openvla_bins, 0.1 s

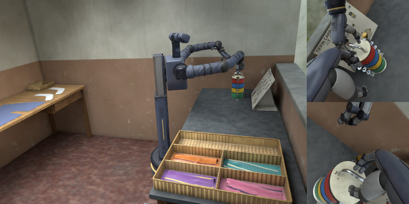R 795 -269 2304, 9 93 34, 33 -35 87, 35, tips 15 22 124, 24 72 125, 6 73 125, -10 40 66, -21 39 60. L 704 -361 2402, 8 94 34, -56 -24 79, 46, tips 15 -16 124, 23 -77 126, 6 -77 125, -10 -40 66, -21 -39 59. Base. Camera 1630, -8 -94 -34

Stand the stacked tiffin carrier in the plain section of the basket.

128 130 129 128 128 128 101 128 128 128 128 128 128 128 128 128 128 128 128 128 128 128 128 128 128 128 128 128 122 128 128 128 128 128 128 128 128 128 128 128 128 128 128 128 128 128 128
